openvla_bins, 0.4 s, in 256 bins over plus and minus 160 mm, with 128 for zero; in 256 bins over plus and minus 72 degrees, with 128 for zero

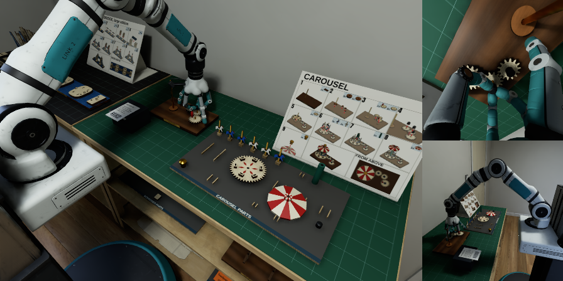R -62 -138 1078, -1 76 65, 79 -40 48, 10, tips 0 -13 132, 90 -29 145, 8 11 132, -8 10 132, -99 -32 140. Base. Camera 644, 1 -76 -65

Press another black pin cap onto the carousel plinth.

128 130 130 128 127 127 0 128 128 128 128 128 128 127 127 127 129 127 128 128 128 128 128 128 128
